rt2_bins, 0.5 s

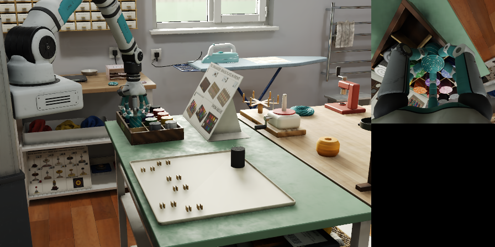R 551 278 896, 0 0 -100, 45 89 0, 47, tips 0 -32 146, 30 -10 146, 19 25 146, -19 25 146, -30 -10 146. Base. Camera -346 -1328 1396, 56 78 -28, 81 -59 -1

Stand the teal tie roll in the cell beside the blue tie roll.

0 128 127 127 128 128 128 203 128 128 128 128 128 128 128 128 128 128 128 128 128 128 128 128 128 128
